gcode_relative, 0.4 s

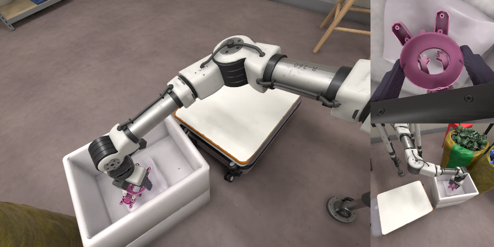R 704 306 286, 1 -1 -100, -92 -40 0, 78. Camera 405 296 897, 45 -35 -82, -73 -68 -11

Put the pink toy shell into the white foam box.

G91 G1 X-2.4 Y-0.4 Z-31.1 A0.0 B0.0 C0.0 S72.7
